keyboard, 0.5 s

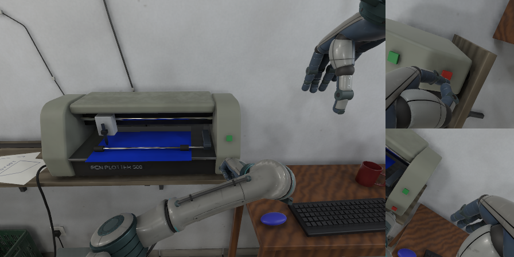R 233 100 340, 0 100 0, 11 0 99, 93, tips 15 -10 122, 21 103 119, 4 105 123, -13 105 119, -28 101 98. L 106 428 469, -47 85 25, -13 21 -97, 0, tips 33 -78 95, 29 -110 116, 5 -29 74, -8 -26 68, -19 -28 64. Camera 486, 0 44 90, 100 0 0

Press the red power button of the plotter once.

L> a1 f2 w12
